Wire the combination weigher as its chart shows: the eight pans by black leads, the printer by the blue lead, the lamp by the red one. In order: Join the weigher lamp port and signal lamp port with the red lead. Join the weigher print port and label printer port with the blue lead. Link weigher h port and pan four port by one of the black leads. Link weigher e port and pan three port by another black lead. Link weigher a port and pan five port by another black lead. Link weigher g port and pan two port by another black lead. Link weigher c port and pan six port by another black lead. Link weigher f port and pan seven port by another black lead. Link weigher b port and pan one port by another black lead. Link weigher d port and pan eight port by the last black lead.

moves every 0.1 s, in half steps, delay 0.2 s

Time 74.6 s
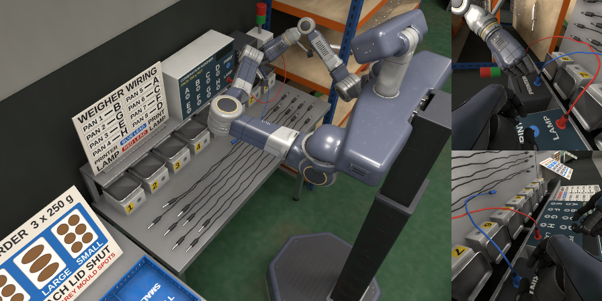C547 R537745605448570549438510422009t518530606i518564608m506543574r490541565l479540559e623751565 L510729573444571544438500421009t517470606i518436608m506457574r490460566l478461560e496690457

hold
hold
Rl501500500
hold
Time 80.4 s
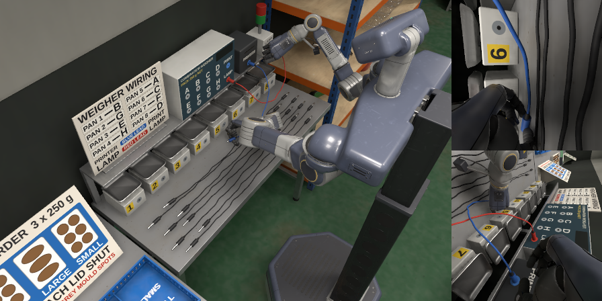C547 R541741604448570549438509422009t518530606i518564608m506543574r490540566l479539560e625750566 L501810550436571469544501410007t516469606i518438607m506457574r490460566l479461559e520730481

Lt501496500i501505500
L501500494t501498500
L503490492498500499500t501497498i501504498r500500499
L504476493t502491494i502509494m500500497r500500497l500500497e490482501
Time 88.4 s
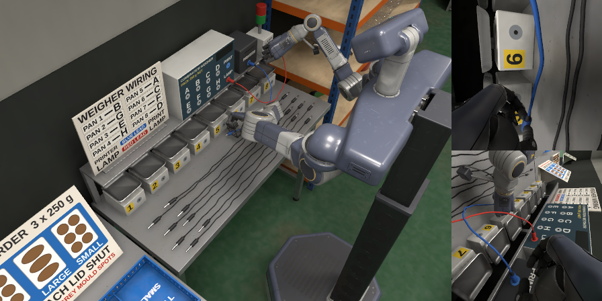C547 R541741604449570549438510422009t518530606i518564608m506543574r490540566l479539560e625750566 L501804554439571465550500413002t517466606i518441608m507457567r490460559l479460554e523726484

L508484491500506500500
L514470485502512501500m500499498r500499499l500499499
L523456479502518501500
L532444471500526500500t501492496i502508495m500498499
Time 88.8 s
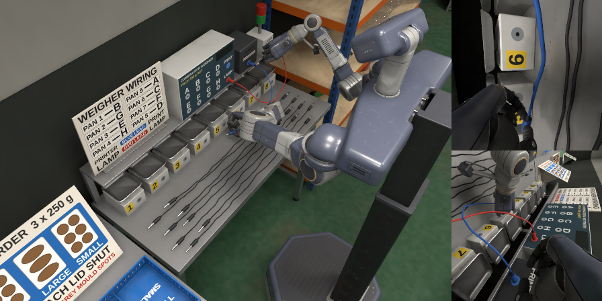C547 R541741604448570549438509422009t518530606i518564608m506543574r490540566l479539560e625750566 L503801553438571467547500412002t517466606i518441608m507457564r490459557l478459552e521725483

L537434464498530499500t501491496i502509495r499499499e446442466
L537428464498532499500t501489495i502511494e450438464
L534426469500532500500t501487494i502512493e457440463
L527424476500534500500t502486493i503513492e462442462
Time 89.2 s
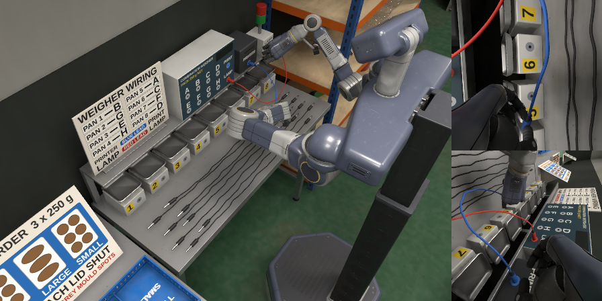C547 R541741604448570549438509422009t518530606i518564608m506543574r490540566l479539560e625750566 L510789547432571481527500404003t517466606i519442608m507455563r490458556l478458551e510716477

Re497500501 L518424483498534499500t502484492i503515491e465438457
L512422489498534499500e469436455
L508422491500534500500e472438450
L505420492500534500500t501486492i502513491e476438445
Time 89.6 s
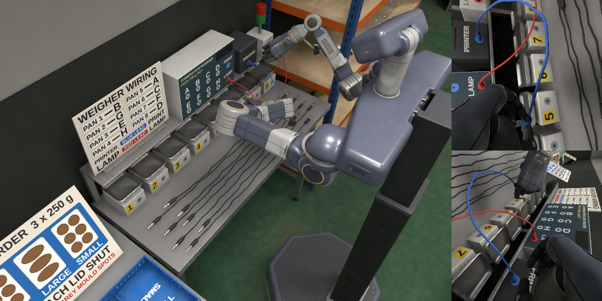C547 R541741604448570549438509422009t518530606i518564608m506543574r490540566l479539560e625750566 L515772544430571499501500400003t518466607i518442608m507455563r490458556l478458551e502702468

L506418494499534497500t501487493i502513492r500499499e481434441
L506418499501534498500t501487492i500513491e487438442
L504422500500534500500t502489494i499512492e493442444
L503432511498532499500t503487493i499513491e500450455
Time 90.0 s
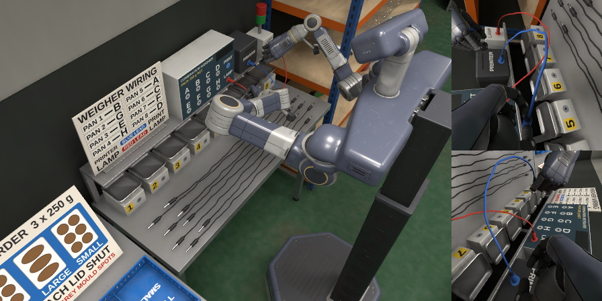C547 R541741604448570549438509422009t518530606i518564608m506543574r490540566l479539560e625750566 L516755543432571517475500403002t516465606i521442608m507455563r490457556l478458551e496688456

L500440526498530499500t504487494i495513491e499474471
L500448545501530498500e496498488
L497458562501530498500i499515490e496516507
L492470573500526500500e502522527
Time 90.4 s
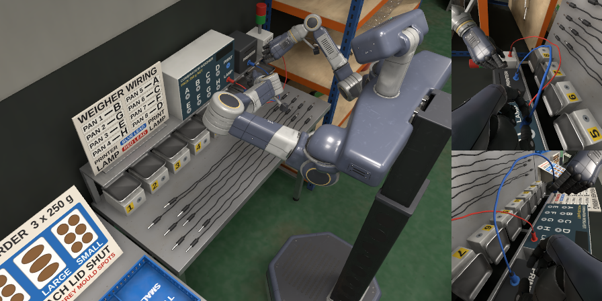C547 R541741604448570549438510422009t518530606i518564608m506543574r490540566l479539560e625750566 L517740549438572533453499412001t515464606i521442608m507455563r490457556l478458551e496678447

L488482580502522501500e510520544
L484494578502518501500e512524548
L475504570502512501500e511534547
L470510555e509538541
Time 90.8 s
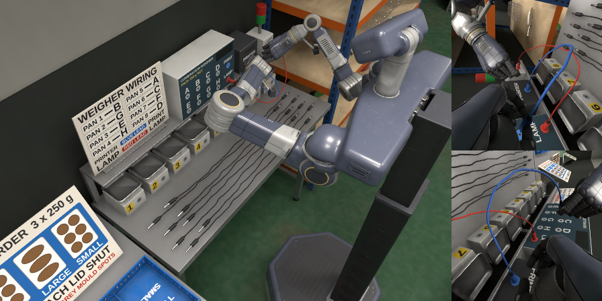C547 R541741604449570549438510422009t518530606i518564608m506543574r490540566l479539560e625750566 L515735566446572544437500422002t516465606i520442608m507455563r490457556l478458551e496681452

L468512539500502500500e507538530
L475512525e504530519
L484506514t504485492
L492502505t504487493i501513491
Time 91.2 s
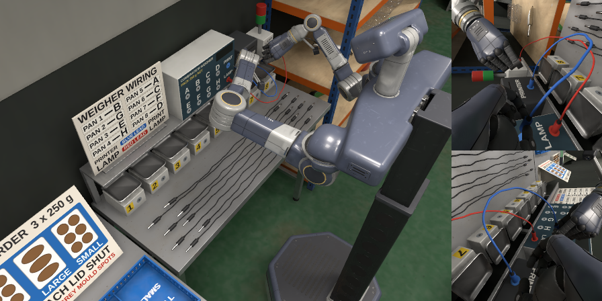C547 R541742604449570549438510422009t518530606i518564608m506543574r490540566l479539560e625750566 L508737578448572545434500425002t517465607i520442608m507455563r490457556l478458551e499688461

L498500499t503492496i500509494l500500499
Lt502494497i499507495
hold
hold
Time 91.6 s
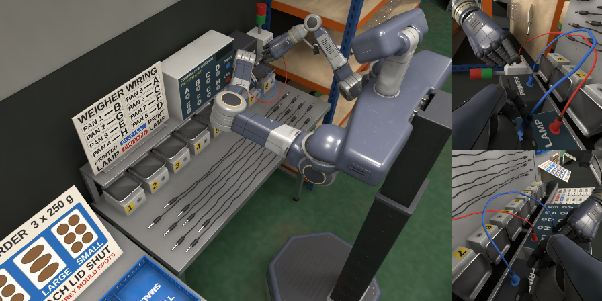C547 R541741604448570549438510422009t518530606i518564608m506543574r490540566l479539560e625750566 L507738580448572546434500425002t518466607i519442608m507455563r490457555l478458551e499690462

hold
hold
L498498499496502495500
L496498500491504487500
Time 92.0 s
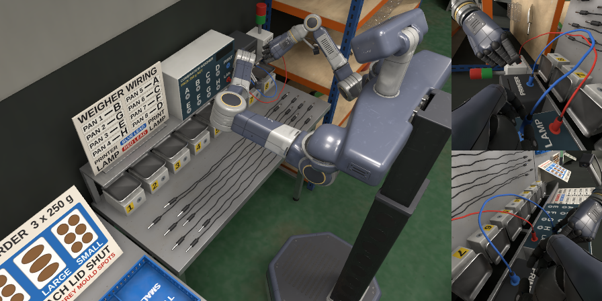C547 R541741604449570549438510422009t518530606i518564608m506543574r490540566l479539560e625750566 L507738580448572546434500425003t519466607i518442607m507455563r490457555l478458550e499690462

L494498501487506483500
L493496503486508482500
L493498503488508485500
L494498501
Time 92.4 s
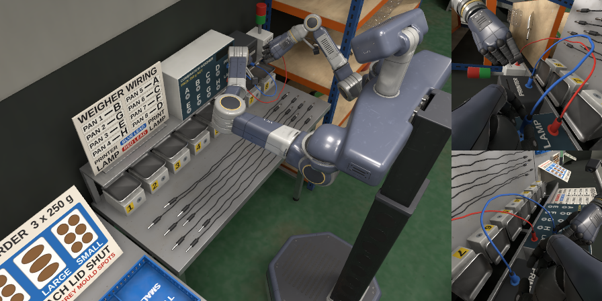C547 R541741604449570549438510422009t518530606i518564608m506543574r490540566l479539560e625750566 L506738581456580542432501427003t519466607i518442607m507455563r490457555l478458550e499694464

L494498501502500501500
L494496501507500507500
L496498500511500512500e495492492
L497498498511500512500
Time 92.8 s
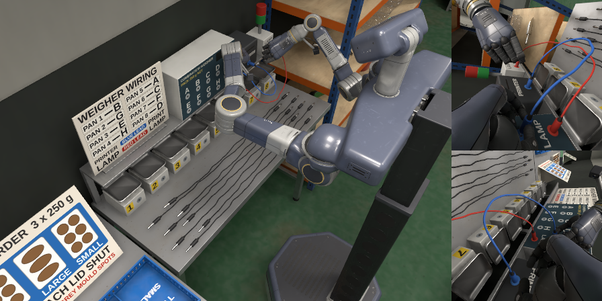C547 R541741604449570549438510422009t518530606i518564608m506543574r490540566l479539560e625750566 L505738582460582541430501429003t519466607i518442607m507455563r490457555l478458550e501697467

L498496496507500507500
hold
Lt498492496l501500501
Lt499491495i502509495
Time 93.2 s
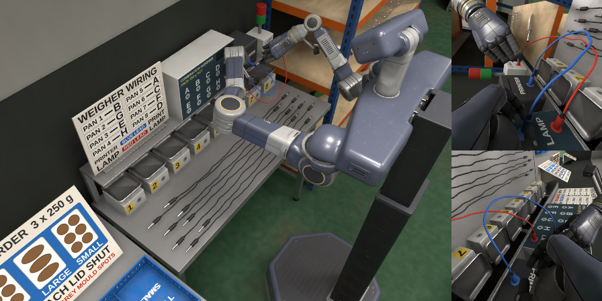C547 R541741604448570549438510422009t518530606i518564608m506543574r490540566l479539560e625750566 L504738582455577546429501429003t520466607i518442607m507455563r490457555l478458550e500696465

L498498499t499488494i502511494
L497498501t499487493i502512493
L494498501t500485492i503514492
L490498501
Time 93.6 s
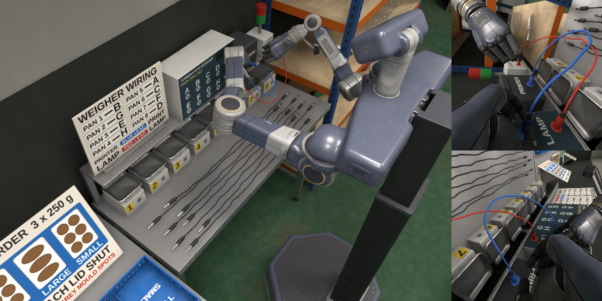C547 R541741604448570549438510422009t518530606i518564608m506543574r490540566l479539560e625750566 L504738582455577546429501429003t519466607i518442607m507455563r490457555l478458551e500696465

L489500503
L489500503t499485492
L488500504
L488500504
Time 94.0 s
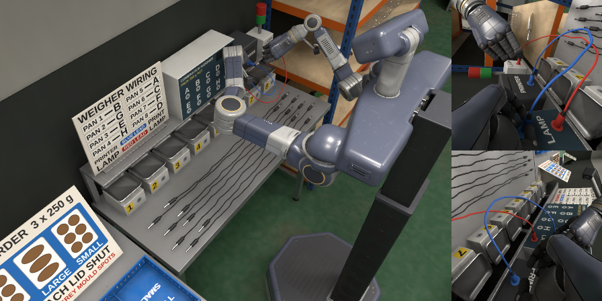C547 R541741604448570549438509422009t518530606i518564608m506543574r490540566l479539560e625750566 L503738583455577546429501429003t520466607i518442607m507455563r490457555l478458551e500697465

L487498506
hold
L487496501
L491498499
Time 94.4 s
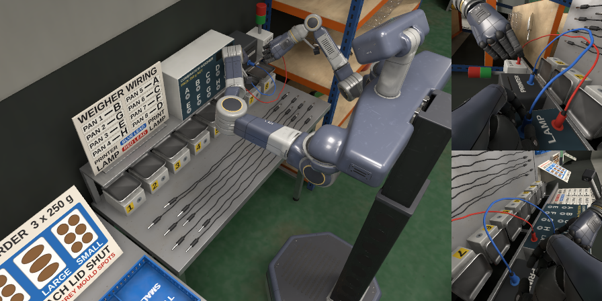C547 R541741604448570549438510422009t518530606i518564608m506543574r490540566l479539560e625750566 L502738584456577546429501430002t521466607i519442607m507455563r490457555l478458551e501698466

L494498499t498488494i502511494
L495498497t499496498i501504498
Lt500501500i500499500
Lt500503500i500498500
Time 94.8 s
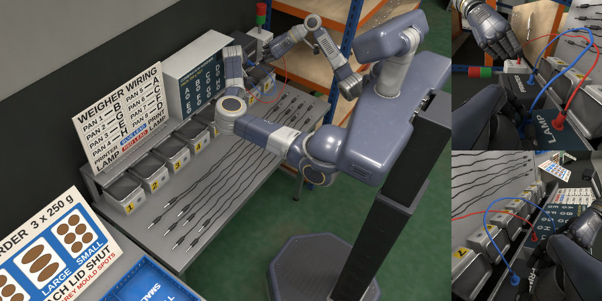C547 R541741604448570549438510422009t518530606i518564608m506543574r490540566l479539560e625750566 L502738584455577546429501429002t520466607i518442607m507455563r490457555l478458551e500698466

Lt500504501i499497500
Lt500504501i499497500
Lt500501500i500498500
Lt500500499i500499500
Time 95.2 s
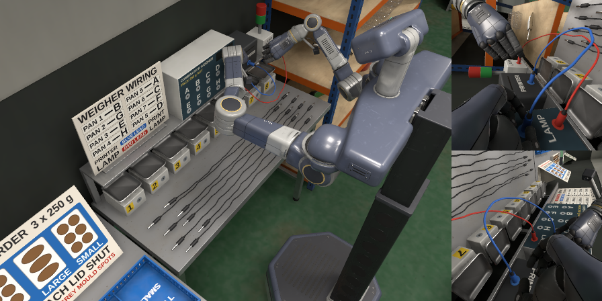C547 R541741604448570549438510422009t518530606i518564608m506543574r490540566l479539560e625750566 L502738584455576546429501430007t521469607i518440607m507455563r490457555l479458551e500697466

L498498496500498500500
L505500492502492504500
L513500482505486508500
L521500478506484509500i500499500m500501502r500501501l500501501
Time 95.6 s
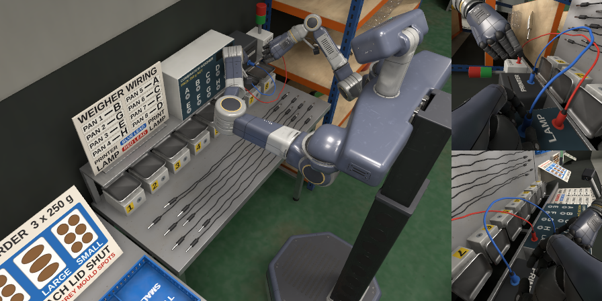C547 R541741604448570549438510422009t518530606i518564608m506543574r490540566l479539560e625750566 L502738583454576546430500429009t521470606i518438607m507455563r490457555l478458551e500697466

L524500480507486507500t499500500m500501505r500501502l500500503
L516500486
Lt498500500i500499501m500500506r500502506l500501503
L499500497500498500500t498500500m500501505r500501504l500501503
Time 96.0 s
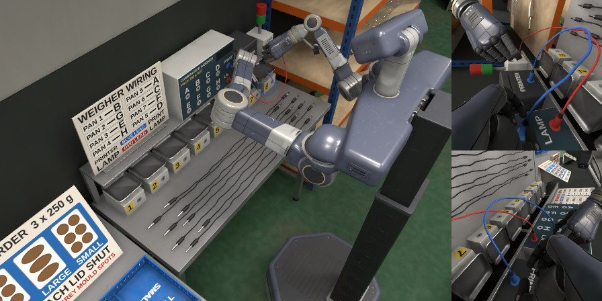C547 R541741604448570549438510422009t518530606i518564608m506543574r490540566l479539560e625750566 L506738580445571544438500422008t520470606i518437607m507456566r490458557l478459553e500688463

Lm499501505l501503504
Lm499501504r500500502l501502503
Lr500500502l501501503
Lr500500502
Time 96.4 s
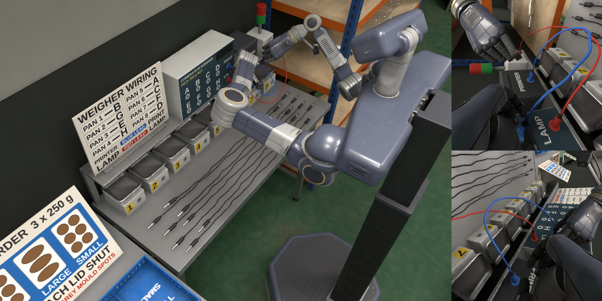C547 R541742604449570549438510422009t518530606i518564608m506543574r490540566l479539560e625750566 L506738580444571544438500421008t518470606i518437608m506457572r490459562l478461557e500688463

L501498494r500500502
L501498494r500500502e502494501
hold
Lr500501501
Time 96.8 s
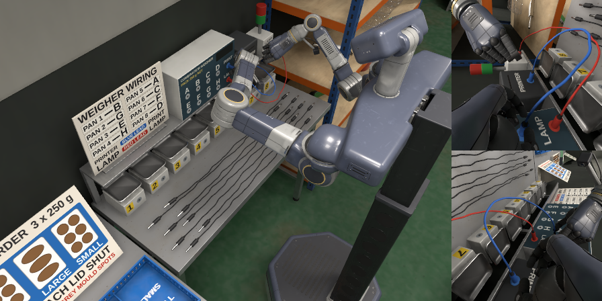C547 R541741604448570549438510422009t518530606i518564608m506543574r490540566l479539560e625750566 L506738580444571544438500421008t518470606i518436608m506457574r490459564l479461559e500687463

Lr500501501
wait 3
L502498497t499495500i500505500
hold
Lt500496500i500505500
Lt500498500i500504500
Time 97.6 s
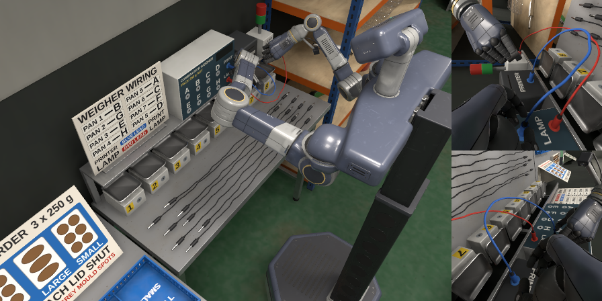C547 R541741604449570549438510422009t518530606i518564608m506543574r490540566l479539560e625750566 L506738580444571544438500421007t518469606i518437608m506457574r490460566l479461559e500686463

hold
Lt500498500
Lt500502500
Lt501498498i501505497m500499499r500500499
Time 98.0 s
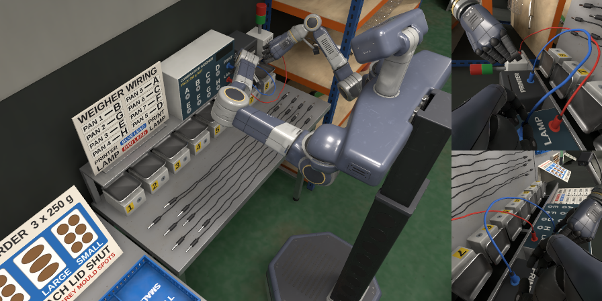C547 R541741604448570549438510422009t518530606i518564608m506543574r490540566l479539560e625750566 L506738580444571544438500421000t517464606i518443608m506457574r490460566l479461559e500686463

Lt501493496i502509495m500500497r500500497l500499498
Lt501490495i502511494l501500497
L498500499t500494497i501507496m500500497r500500497l501499497
L492500502t501494497m500500497r500500497l501499498
L486500503i501507497m500500497r500500497l501500498
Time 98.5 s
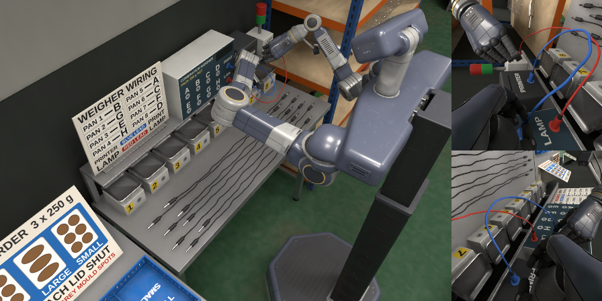C547 R541741604449570549438510422009t518530606i518564608m506543574r490540566l479539560e625750566 L506738580444571544438500421000t518464605i519445607m506457571r490460564l479461557e500686463

L482498505500500500500i501506498m500500497r500500497l500500498
L481498504t500495499m500500497r500500497l500500498
L480498502t500497500i501504499m500500497l500500498
L482498503m500500497r500499498l500499498
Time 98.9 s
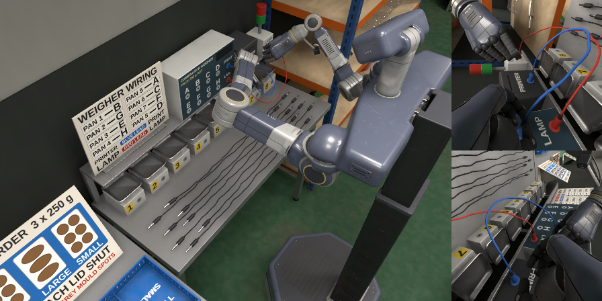C547 R541741604448570549438509422009t518530606i518564608m506543574r490540566l479539560e625750566 L506738581445571544438500422000t518463604i519446607m506457568r490460560l479460555e501688464

L485496502i500503499m500499498
L486496503t499498500
L488498504t499499501i500502500m500499500r499498500
Lm500500502l500500501
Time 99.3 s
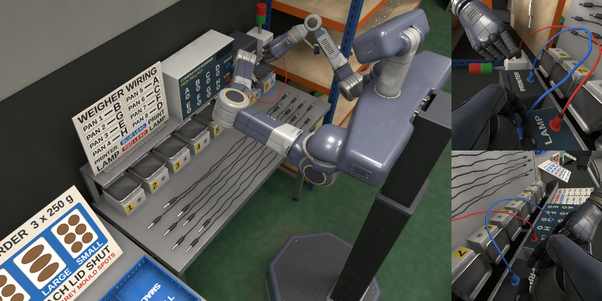C547 R541741604448570549438510422009t518530606i518564608m506543574r490540566l479539560e625750566 L505738581445571544438500422000t519463605i519446607m506456564r490459558l479459552e500689464

L486498500r500499501
L484498499t499499501i500501500m500500503r500500502l500500502
L484496499
Lt499500501m500500502
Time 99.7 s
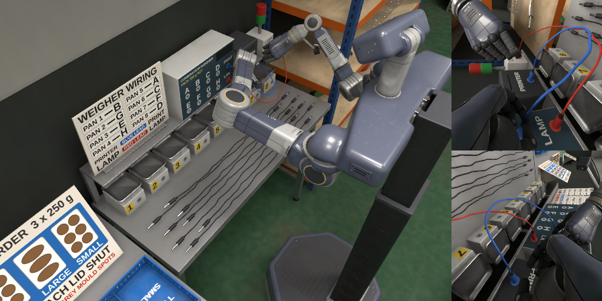C547 R541741604448570549438510422009t518530606i518564608m506543574r490540566l479539560e625750566 L505738581445571544438500422000t519463605i519446607m506456565r490458558l478459553e501689464

Lt499499501r500501501l501501501
Lt499499500i500502500
Lm500500499l501500500
Lr500499499
L487496499l500499499
L493496496
L499496494
L503496492
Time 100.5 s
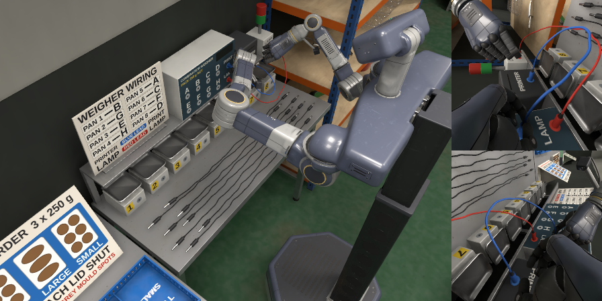C547 R541741604448570549438509422009t518530606i518564608m506543574r490540566l479539560e625750566 L505738581445571544438500422000t519463605i519446607m506456567r490458560l479459554e500689464

R500498496 L505496492t499500500i500501499
Lt500503501i500497499m500500502r500500502l500500502
Lt500506502i499492500m500500505r500499503l501503503
Lt500506502i499491500r500502506l501502504
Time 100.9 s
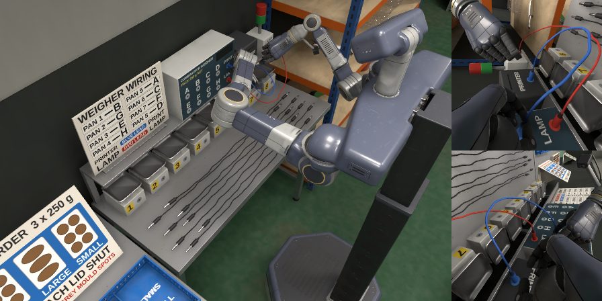C547 R540742604449570549438510422009t518530606i518564608m506543574r490540566l479539560e625750566 L505738580444571544438500421000t518463605i519445608m506456567r490458559l478459554e500688463

Lt500504501m500499504r500502504l500501504
Lt500502499m500500502r500502503
Lt500501499m500500502
Lr500500501
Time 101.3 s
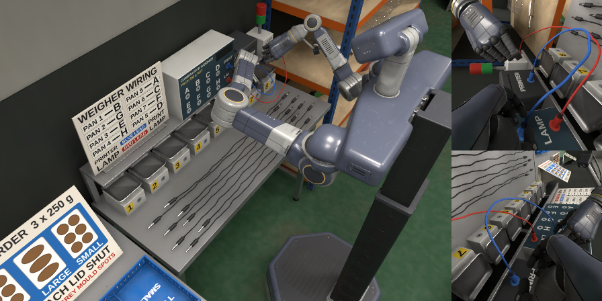C547 R541741604448570549438510422009t518530606i518564608m506543574r490540566l479539560e625750566 L505738580444571544438500421008t518469607i518436607m506456572r490460565l479461558e500688463

L501494494m500500501
L504488493
L508478486e501482494
L514468478
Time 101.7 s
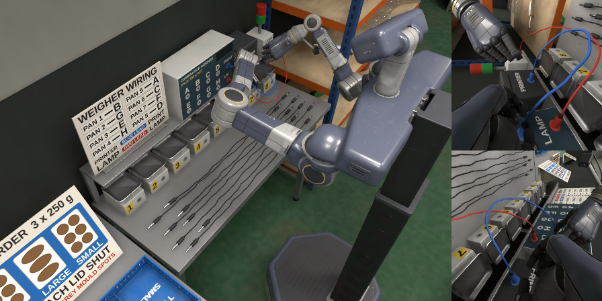C547 R541742604449570549438509422009t518530606i518564608m506543574r490540566l479539560e625750566 L506737580445571544438500421009t518470606i518436607m506456574r490460566l478461559e500687463

L520462468
L527458458
L525462457
L519472462e492490476
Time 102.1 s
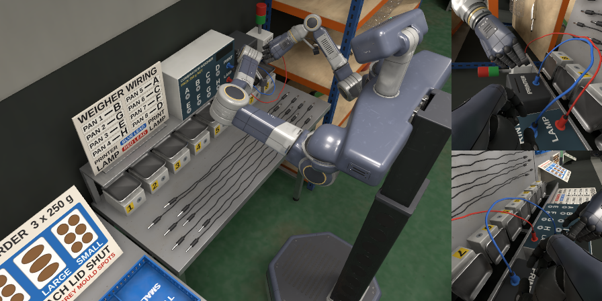C547 R541741604448570549438509422009t518530606i518564608m506543574r490540566l479539560e625750566 L509730575445571544438500421009t518470606i518435607m506456574r490460566l478461559e500682460

L513482475e491504485
L503492488e495508497
hold
hold
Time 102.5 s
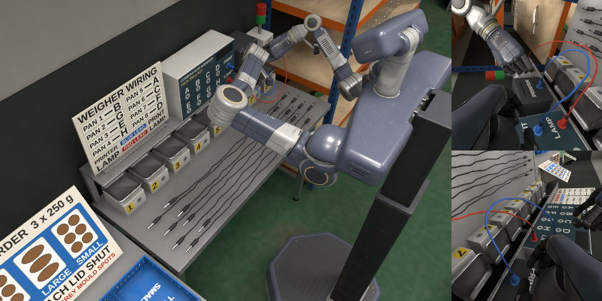C547 R541741604448570549438510422009t518530606i518564608m506543574r490540566l479539560e625750566 L513725569445571544438500421009t518470606i518435607m506456574r490460566l478461559e498678454

hold
R508496491500502500500 L504502486500498500500
R516496486500504500500t499499500i500501500 L506506471500494500500t500501500
R530496479499506502500 L507512450500490500500e485508472
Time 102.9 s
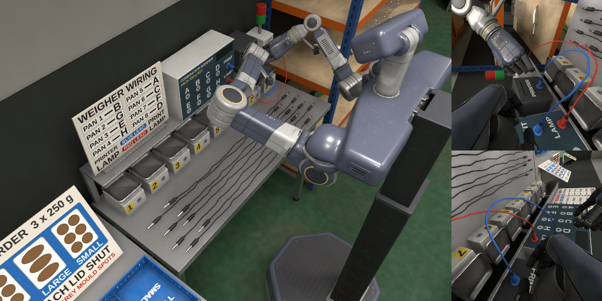C547 R541741604449570549438509422009t518530606i518564608m506543574r490540566l479539560e625750566 L513725568444571543438500421009t518470606i518435607m506456574r490460566l478461559e498678454

R541496472499508502500t500498500 L512516432500488500500t500502500i500499500e480516464
R553494465500510500500t500499500 L514522417500484500500e483506456
R562492461500512500500t500499500i500501500 L517526409500482500500i499498500e486498454
R565492460499514502500t500499500 L516528406500482500500e488500455
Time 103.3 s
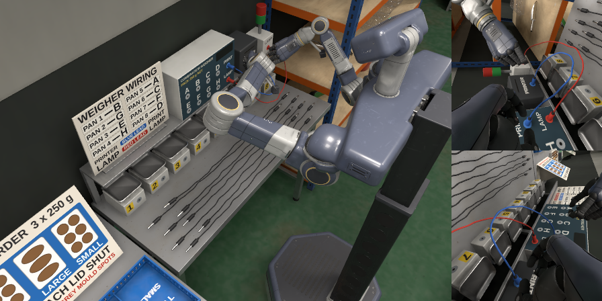C547 R548741600451570552434509425011t518529606i518565608m506543574r490540566l479539560e629754563 L515728557441571539445500417011t518472606i518435607m506456574r490460566l478461559e496679448

R564494462499514502500 L511530408500482500500t499501500e488504455
R561496463499514502500t500499500 L496536412500480500500
R559500466500514500500t500499500i500501499 L481540417498480499500t500501500
R550512477498516499500 L466542419497482501500
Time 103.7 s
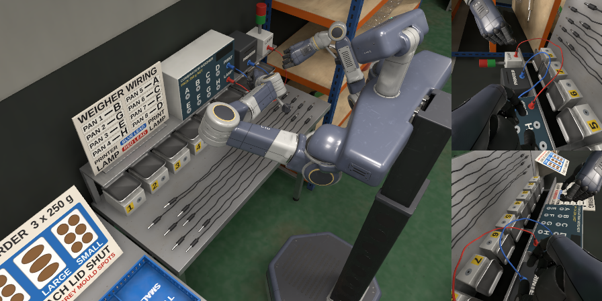C547 R563740592455569556426508433012t518528606i518566608m506543574r490540566l479539560e635760556 L517735536436571531457501410013t517473606i517433608m506456574r490460566l478461559e493679437

R540526489497518501500i500501500 L452546423499482502500e489524434
R528542504499518502500 L447550427500482500500e493528432
R519554514499520502500 L446552428500482500500e496536431
R515560521499522502500 L444552427500480500500e500538429
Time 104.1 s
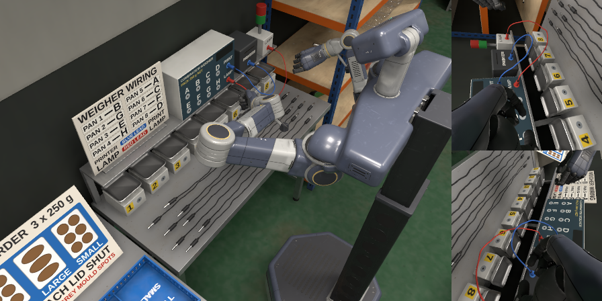C547 R573744588462570561418506443013t518527606i518567608m506543574r490540566l479539560e639767546 L508745519433571522470501405013t517473606i517433608m506456574r490460566l478461559e490685424

R511564524499522502500 L442550426498480499500
R511566524499522502500 L444550427497482501500
R514566523499522502500 L445550430499482502500
R514568523502522501500 L447548429500482500500
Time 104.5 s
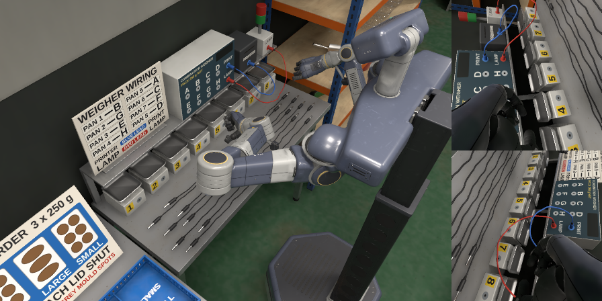C547 R576758594472570566410504457013t518527606i518567608m506543574r490540566l479539560e637774532 L495756503431571512484500401013t517473606i517433608m506456574r490460566l478461559e490693408

R514568523501524503500 L447546429500482500500e526528432
R514566523499524502500 L446548431500482500500e528526440
R513566525499522502500e493504477 L447550434500482500500e531530444
R507562526501520503500e491504466 L444548434500482500500e532530449
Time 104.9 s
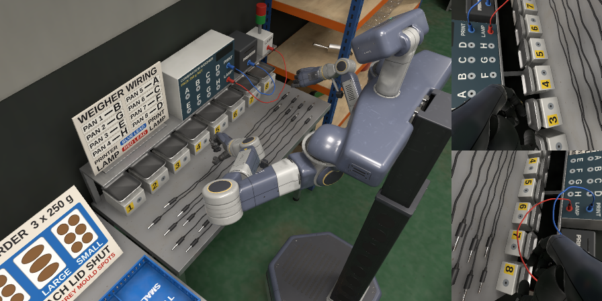C547 R580773599483570569404503473013t518527606i518567608m506543574r490540566l479539560e634777517 L483767487430571502497500400013t517473606i517433608m506456574r490460566l478461559e495701392

R505558529501520503500 L445548437500482500500e531530458
R496552533499518502500 L443550448500484500500
R487544536500516500500 L441552463500484500500
R474538538502514501500 L437552480499486502500
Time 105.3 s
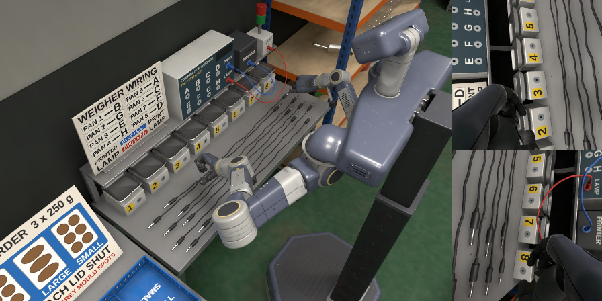C547 R581787606492570571401501488013t518527606i518567608m506543574r490540566l479539560e632778509 L471778472430571493511500401013t517473606i517433608m506456574r490460566l478461559e502708380

R467534538501512503500 L436554493499488502500
R464532539501510503500 L436556500500488500500
R462530538502508501500 L439554504500490500500
R465526533500508500500 L444548503500490500500
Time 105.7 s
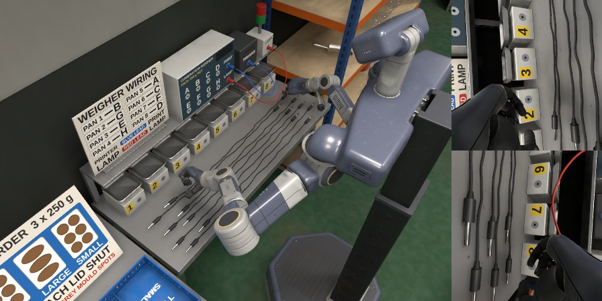C547 R575795614499570571400501499013t518527606i518567608m506543574r490540566l479539560e632778513 L456791468431571485521500402013t517473606i517433608m506456574r490460566l478461559e504717380

R473522528499508502500 L452540501500492500500e489526529
R481514519 L466528502502494501500e491518522
R488508511502502501500 L478516501e495514516
R494502506502502501500 L491506499e499506506
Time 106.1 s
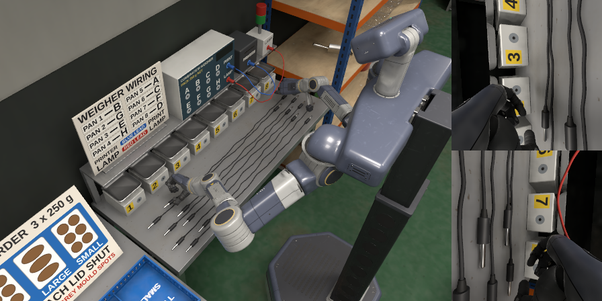C547 R568802621503571570400500505013t518527606i518567608m506543574r490540566l479539560e632777522 L444801469433571480528500404013t517473606i517433608m506456574r490460566l478461559e501724387

L500500500500500500500e500504504
L503498499e500500500
hold
hold
